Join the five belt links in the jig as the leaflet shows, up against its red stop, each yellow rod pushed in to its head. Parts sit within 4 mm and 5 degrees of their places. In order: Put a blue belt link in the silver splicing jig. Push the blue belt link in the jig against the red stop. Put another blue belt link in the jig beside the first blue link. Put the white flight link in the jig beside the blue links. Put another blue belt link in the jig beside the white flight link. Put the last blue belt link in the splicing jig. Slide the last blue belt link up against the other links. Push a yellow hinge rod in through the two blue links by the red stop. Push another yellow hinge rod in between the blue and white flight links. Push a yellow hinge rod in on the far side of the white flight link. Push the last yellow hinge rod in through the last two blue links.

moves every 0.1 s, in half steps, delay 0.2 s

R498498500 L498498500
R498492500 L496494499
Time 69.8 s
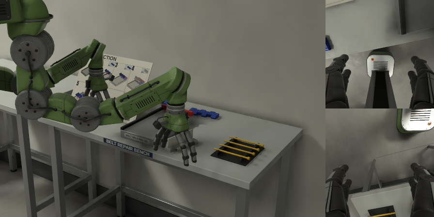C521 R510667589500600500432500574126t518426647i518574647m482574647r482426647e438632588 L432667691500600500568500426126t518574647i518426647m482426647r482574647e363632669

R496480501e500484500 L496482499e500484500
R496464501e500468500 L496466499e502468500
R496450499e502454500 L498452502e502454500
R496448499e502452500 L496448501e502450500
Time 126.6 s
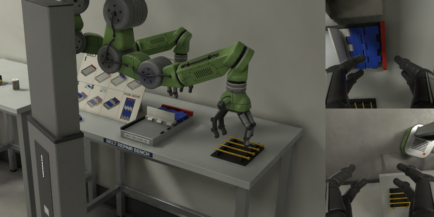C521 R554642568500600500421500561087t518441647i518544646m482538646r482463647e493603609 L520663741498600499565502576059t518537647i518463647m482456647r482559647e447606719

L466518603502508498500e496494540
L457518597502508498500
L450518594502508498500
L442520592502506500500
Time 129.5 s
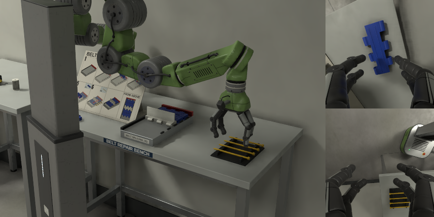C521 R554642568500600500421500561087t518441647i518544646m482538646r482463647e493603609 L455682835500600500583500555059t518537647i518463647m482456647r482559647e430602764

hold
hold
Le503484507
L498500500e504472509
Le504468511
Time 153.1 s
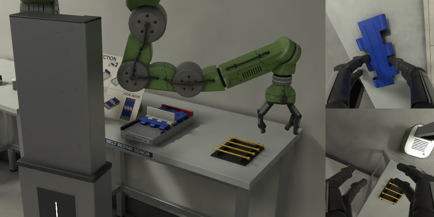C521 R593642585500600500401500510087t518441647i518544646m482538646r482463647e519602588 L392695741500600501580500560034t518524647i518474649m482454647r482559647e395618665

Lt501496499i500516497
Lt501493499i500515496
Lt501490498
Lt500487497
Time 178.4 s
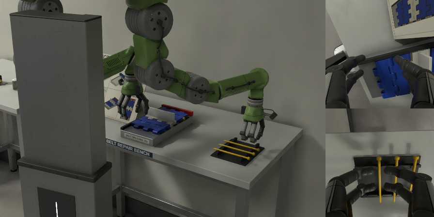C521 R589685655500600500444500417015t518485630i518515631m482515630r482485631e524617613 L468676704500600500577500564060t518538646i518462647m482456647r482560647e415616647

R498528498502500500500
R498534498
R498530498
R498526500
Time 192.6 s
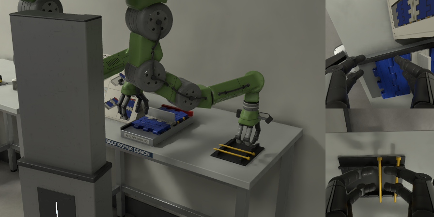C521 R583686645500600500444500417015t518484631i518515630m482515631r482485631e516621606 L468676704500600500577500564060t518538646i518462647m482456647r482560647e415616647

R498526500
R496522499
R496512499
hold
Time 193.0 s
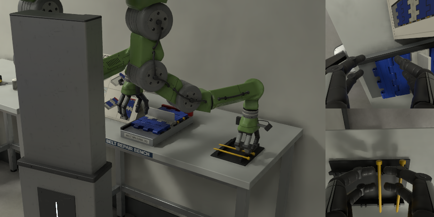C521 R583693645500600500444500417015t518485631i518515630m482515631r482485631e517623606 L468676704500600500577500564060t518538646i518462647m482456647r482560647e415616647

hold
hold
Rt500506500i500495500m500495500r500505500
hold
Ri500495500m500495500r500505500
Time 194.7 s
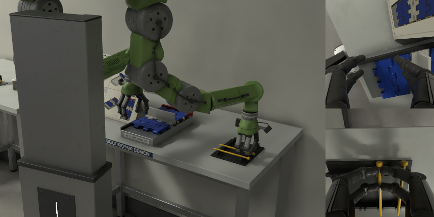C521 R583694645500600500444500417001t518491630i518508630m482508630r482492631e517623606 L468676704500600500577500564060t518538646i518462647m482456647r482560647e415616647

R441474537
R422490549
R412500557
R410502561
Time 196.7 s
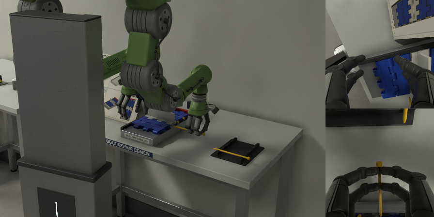C521 R537688677500600500444500417001t518491630i518508630m482508630r482492630e499625609 L468676704500600500577500564060t518538646i518462647m482456647r482560647e415616647

R489500514
R484498507
R485498505
R482498506
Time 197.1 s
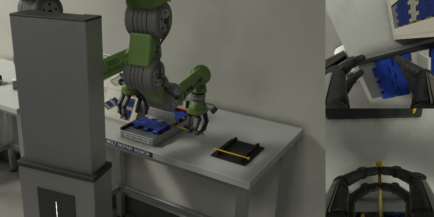C521 R536690682500600500444500417001t518491630i518508630m482508630r482492630e500624613 L468677704500600500577500564060t518538646i518462647m482456647r482560647e415616647

R479498512
R472500517
R467498520
R465498519
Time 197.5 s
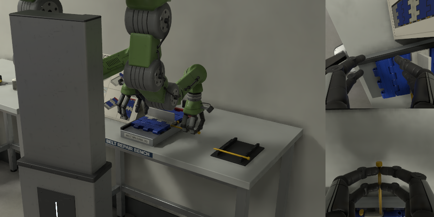C521 R532690684500600500444500417001t518491630i518508630m482508630r482492631e499624613 L468676704500600501577500564060t518538646i518462647m482456647r482560647e415616647

R467498520
R465498521
R465498519
R467498520
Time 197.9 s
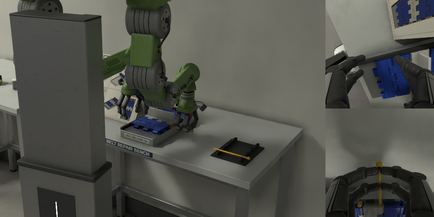C521 R525690688500600500444500417001t518491630i518508630m482508630r482492631e498624616 L468676704500600500577500564060t518538646i518462647m482456647r482560647e415616647

R470498518
R479498510
hold
hold
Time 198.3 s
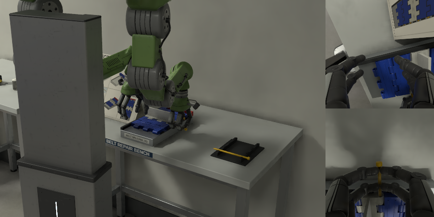C521 R519690693500600500444500417001t518491630i518508630m482508630r482491631e497624618 L467676704500600500577500564060t518538646i518462647m482456647r482560647e415616647

Ri500489492m500492496
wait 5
Rt500502498i500494496m500496498r500505497
Rt500501500i500499500m500499500r500501500
Rt500499500i500501500m500501500r500499500
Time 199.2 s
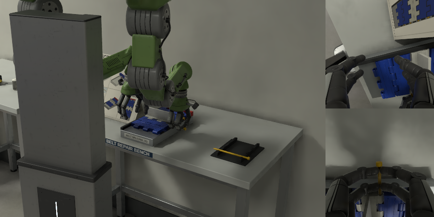C521 R518689693500600500444500417001t518491630i518508630m482508630r482491631e496624619 L467676704500600500577500564060t518538646i518462647m482456647r482560647e415616647

R500500498t500498500i500502500m500502500r500498500
Rt500497500i500503500m500503500r500497500
Rt500497500i500504500m500504500r500497500
R498498498t500492500i500509500m500509500r500491500
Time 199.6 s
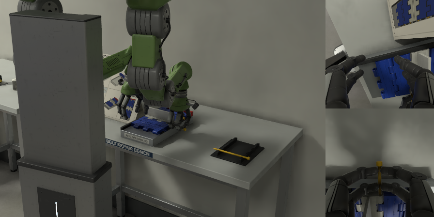C521 R519690693500600500444500417004t518490630i518509630m482509631r482490631e496624619 L467676704500600500577500564060t518538646i518462647m482456647r482560647e415616647

hold
hold
Rm500503500
Rt500499501
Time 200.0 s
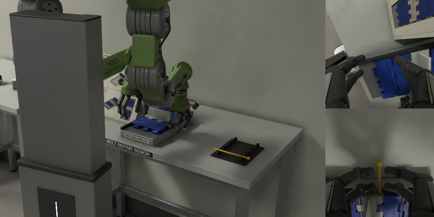C521 R519690693500600500444500417019t518482630i518517630m482517631r482482631e496624618 L467676704500600500577500564060t518538646i518462647m482456647r482560647e415616647

hold
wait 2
R515500487
R534500474
R546502467
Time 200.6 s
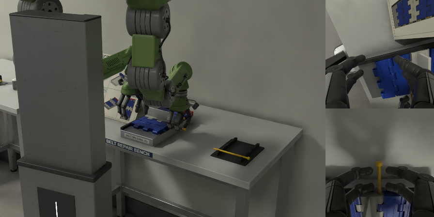C521 R519690693500600500444500417022t518481631i518519630m482519631r482481631e496624618 L467676704500600500577500564060t518538646i518462647m482456647r482560647e415616647

R550502466
R545502469
R536500475
R519500486
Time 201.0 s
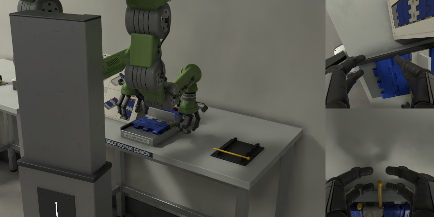C521 R529690686500600500444500417022t518481631i518519630m482519631r482481631e498625615 L468676704500600500577500564060t518538646i518462647m482456647r482560647e415616647

hold
hold
R498498498
Rt500504500i500498501m500497500r500503500
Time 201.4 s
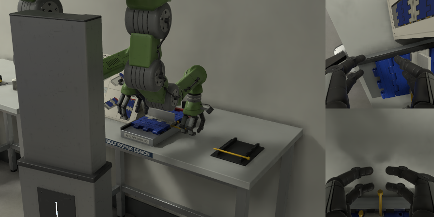C521 R532691684500600500444500417022t518481631i518519630m482519631r482481631e499625613 L468676704500600500577500564060t518538646i518462647m482456647r482560647e415616647

Rt500506500i500496501m500495500r500505500
Rm500495500r500505500
R498500498t500504500i500495500m500495500r500505500
R496502497t500503500i500494500m500495500r500506500
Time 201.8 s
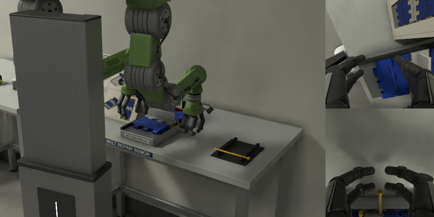C521 R532690683500600500444500417016t518485631i518517631m482516631r482484631e499625613 L468676704500600500577500564060t518538646i518462647m482456647r482560647e415616647

R496502499t500503500m500495500r500505500
R493500503t500503500i500495500m500495500r500506500
R479498514t500504500i500494500m500495500r500506500
R461498522t500504500i500494500m500495500r500506500
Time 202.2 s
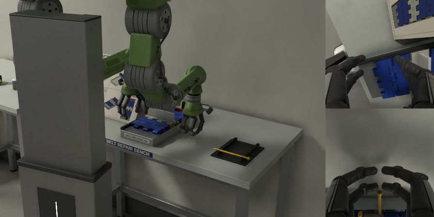C521 R532691683500600500444500417006t518489631i518511631m482510631r482490631e499625613 L468676704500600500577500564060t518538646i518462647m482456647r482560647e415616647

R451498530t500504500m500496500
R450496532t500500499i500498499m500498499r500502499
R455496529500500500500t500505496i500491494m500490494r500510494
R462496525t500512491i500481486m500481486r500519486
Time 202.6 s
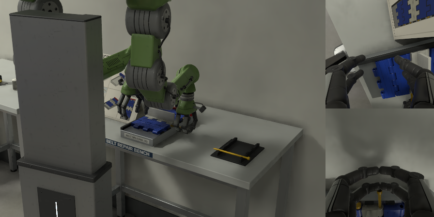C521 R524691689500600500444500417000t518493632i518506632m482507632r482494632e498625616 L468676704500600501577500564060t518538646i518462647m482456647r482560647e415616647

R472496517t500518486i500474478m500473478r500527477
R479496510t500518486i500474478m500473477r500528476
R489498504i500474478
hold
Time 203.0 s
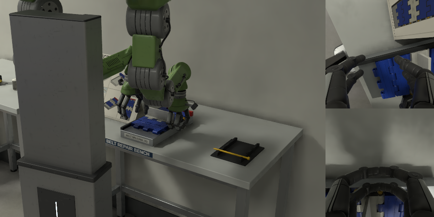C521 R517690694500600500444500417000t518494630i518504630m482505630r482496630e496624619 L467676704500600500577500564060t518538646i518462647m482456647r482560647e415616647

hold
hold
R518490481r500527477
R543482462t500511491i500482485m500480485r500519484
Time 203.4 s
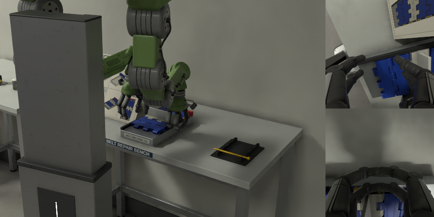C521 R517690694500600500444500417000t518494630i518504630m482505630r482496630e496624620 L468676704500600501577500564060t518538646i518462647m482456647r482560647e415616647

R566478440t500500498i500498496m500496495r500503495
R577476426t500491501i500510501m500509500r500490500
R582478421t500491502i500511502m500510501r500489501
R582480421t500493502i500510502
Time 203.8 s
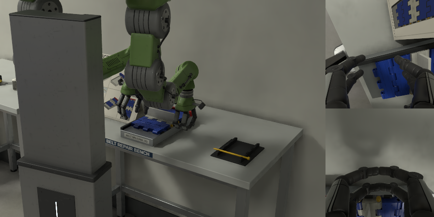C521 R526687685500600500444500417000t518493629i518505629m482506629r482495630e497624615 L467677704500600500577500564060t518538646i518462647m482456647r482560647e415616647

R582486421r500495501
R582490421t500499500
R580494419
R581494417
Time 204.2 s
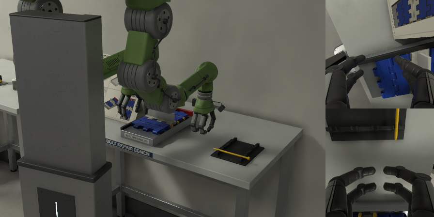C521 R544683669499600501444500417014t518485631i518515631m482515631r482485631e499624606 L468676704500600500577500564060t518538646i518462647m482456647r482560647e415616647

R581498417
R579500417e521488490
R576502420
R569506425
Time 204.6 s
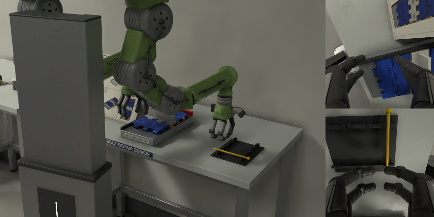C521 R561683652499600501444500417015t518485631i518516631m482515631r482484631e502623602 L468676704500600500577500564060t518538646i518462647m482456647r482560647e415616647

R556508438
R540508455
R519504475
R506500491
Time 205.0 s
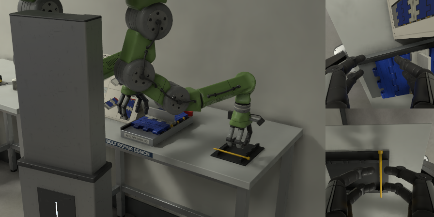C521 R575684637499600501444500417015t518485631i518516631m482515631r482484631e507622600 L468676704500600500577500564060t518538646i518462647m482456647r482560647e415616647

hold
hold
hold
hold
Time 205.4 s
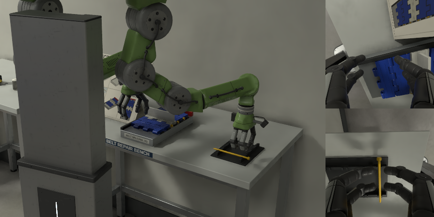C521 R577685635500600500444500417015t518485631i518516631m482515631r482484631e508622600 L468676704500600500577500564060t518538646i518462647m482456647r482560647e415616647

hold
hold
R496498499
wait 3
R498514500
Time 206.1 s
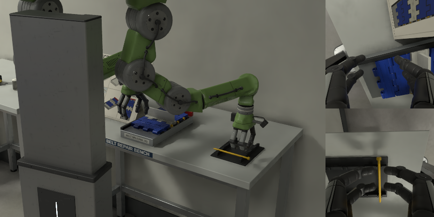C521 R576685635500600500444500417015t518485631i518516631m482515631r482484631e508622600 L468676704500600500577500564060t518538646i518462647m482456647r482560647e415616647

R500530500
R498534500
R498530500
R498526500
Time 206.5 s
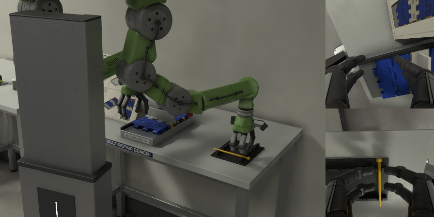C521 R576689636500600500444500417015t518485631i518516631m482515631r482484631e508623600 L468676704500600500577500564060t518538646i518462647m482456647r482560647e415616647

R498522500
hold
R498502498
hold
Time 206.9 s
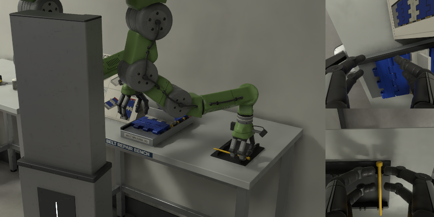C521 R577695636500600500444500417015t518485631i518516631m482515631r482484631e508624600 L468676704500600500577500564060t518538646i518462647m482456647r482560647e415616647

hold
Rt500504500i500497500m500497500r500503500
Rt500506500i500495500m500495500r500505500
Ri500495500m500495500r500505500
Rt500504500i500495500m500495500r500505500
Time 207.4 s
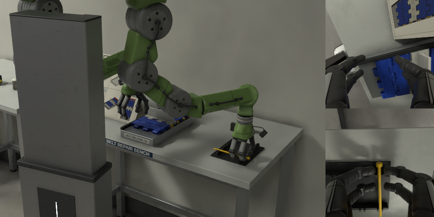C521 R577695635500600500444500417014t518485631i518515631m482515631r482485631e508625600 L468676704500600500577500564060t518538646i518462647m482456647r482560647e415616647

Rt500503500i500495500m500495500r500505500
Rt500498500i500495500m500495500r500505500
Rt500500499i500498499m500498499r500502499
Rt500503497i500495496m500495496r500506496
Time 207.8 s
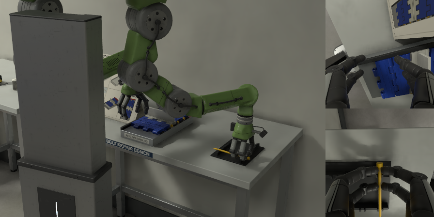C521 R577695636500600500444500417003t518491631i518510631m482509631r482490631e508625600 L468676704500600500577500564060t518538646i518462647m482456647r482560647e415616647

Rt500506496i500492494m500491494r500510493
Ri500492494
Ri500492495
R496496499t500505497i500491495m500491494
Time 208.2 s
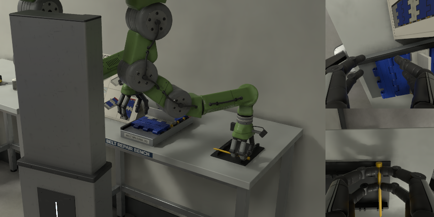C521 R577695635500600500444500417001t518491630i518508630m482508630r482491631e508625600 L468676704500600501577500564060t518538646i518462647m482456647r482560647e415616647

R496474499r500510494
R493452503
R476452515
R452466533
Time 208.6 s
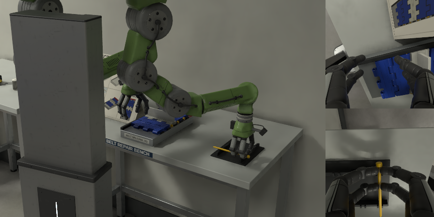C521 R577691636500600500444500417001t518491630i518508630m482508630r482491631e508624600 L468677704500600500577500564060t518538646i518462647m482456647r482560647e415616647

R430482549
R416496560
R409504563
R409504565
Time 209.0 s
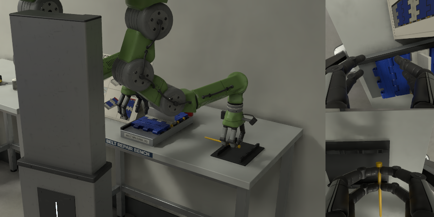C521 R566685644501600500444500417001t518491630i518508630m482508630r482491631e503623600 L468676704500600501577500564060t518538646i518462647m482456647r482560647e415616647

R409504563
R411504563
R421504557
R430508549
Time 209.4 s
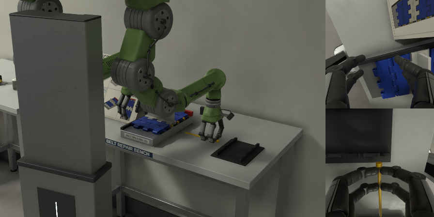C521 R547687658501600499444500417001t518491630i518508630m482508630r482491631e497625599 L468676704500600500577500564060t518538646i518462647m482456647r482560647e415616647

R441512539
R453514531
R472510517
hold
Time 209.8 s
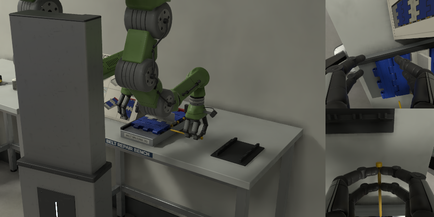C521 R533689668501600499444500417001t518491630i518508630m482508630r482491631e494626601 L468676704500600500577500564060t518538646i518462647m482456647r482560647e415616647

hold
hold
hold
R493498503
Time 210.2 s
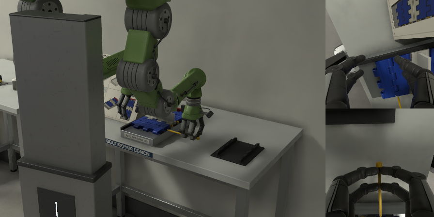C521 R531690669500600500444500417001t518491630i518508630m482508630r482491631e494627601 L468676704500600500577500564060t518538646i518462647m482456647r482560647e415616647

R487498505
R484498507
R484498507
R486498507
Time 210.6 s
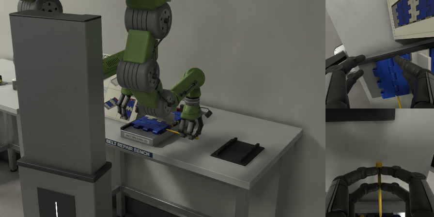C521 R529690670500600500444500417001t518491630i518508630m482508630r482491631e494627601 L468676704500600500577500564060t518538646i518462647m482456647r482560647e415616647

R486498507
R482498508
R477498512
R472498517
